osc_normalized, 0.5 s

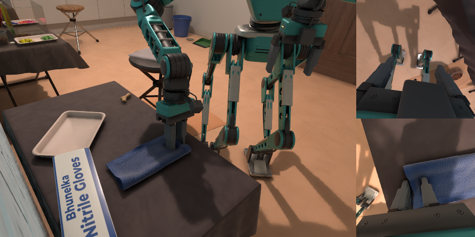R 474 -303 17, 19 6 -98, 72 -68 10, 27. L 347 -8 204, 0 0 -100, 0 -100 0, 94. Camera 976 -285 432, -83 -2 -56, -6 100 5

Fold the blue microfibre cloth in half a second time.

[-0.003, -0.003, 0.001, 0.000, 0.000, 0.000, 0.99, 0.000, 0.000, 0.000, 0.000, 0.000, 0.000, -1.00]
